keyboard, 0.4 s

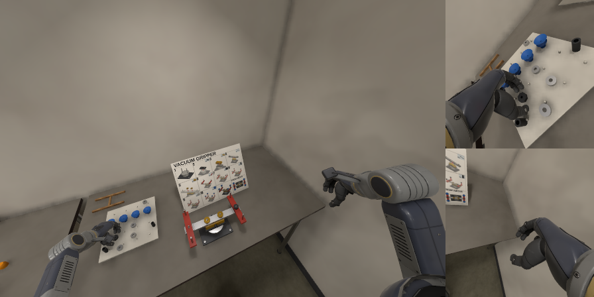R 366 436 299, 0 100 0, 33 0 94, 44, tips 15 18 124, 24 76 125, 6 76 125, -10 40 66, -22 39 59. L -521 775 304, 0 100 0, 16 0 -99, 39, tips 15 -20 125, 24 -74 125, 7 -73 125, -10 -40 66, -21 -39 59. Base. Camera 805, 0 61 79, 100 0 0

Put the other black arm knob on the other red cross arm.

L> a1 f3 x5 thumb 0 -5 0 index 0 4 0 middle 0 4 0
